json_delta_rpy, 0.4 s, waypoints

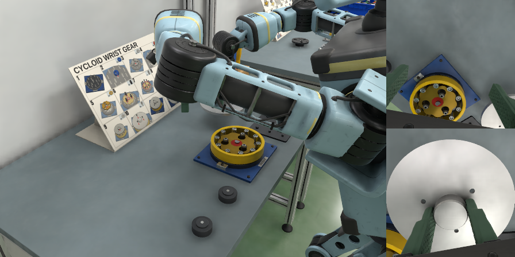R 532 -143 93, 0 0 -100, 15 -99 0, 41. L 522 123 217, 0 0 -100, 61 -79 0, 110. Base. Camera 12 855 688, 46 -70 -54, -84 -54 0

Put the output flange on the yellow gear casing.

{"right": {"position": {"x": -100.1, "y": 111.8, "z": 18.2}, "rotation": {"roll": 0.0, "pitch": 0.0, "yaw": -27.8}, "grip": 0.28}, "left": {"position": {"x": -0.1, "y": 0.1, "z": -0.2}}, "base": {"forward": -0.2, "left": 0.0, "turn_left": 0.0}}
